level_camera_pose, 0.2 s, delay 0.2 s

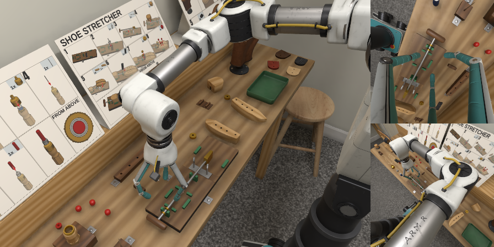R -62 746 510, -1 100 0, -82 -1 58, 74, tips 0 -43 200, 37 21 199, -37 22 199. Base. Camera 835, 0 69 72, 100 0 0
R484687377499600500418499558074t500500500i500500500m500500500 B500500500

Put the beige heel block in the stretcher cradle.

R496685409500600500490500599075i501500500
